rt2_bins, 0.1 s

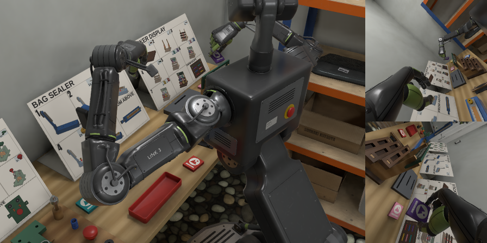R 495 -320 180, 46 7 -88, -3 100 6, 29, tips 15 17 124, 15 76 125, 6 45 63, -10 43 56, -22 42 51. L 287 238 391, 37 -31 -88, -40 80 -45, 22, tips 15 -28 124, 24 -65 126, 6 -65 125, -10 -40 66, -21 -39 60. Base. Camera -534 809 946, 59 -54 -60, -67 -74 0

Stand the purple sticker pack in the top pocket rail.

0 126 128 129 128 127 128 218 128 128 128 128 128 128 128 128 128 128 128 128 128 128 128 126 128 129 128 127 128 196 128 128 128 128 128 128 128 128 128 128 128 128 128 128 128 109 123 128
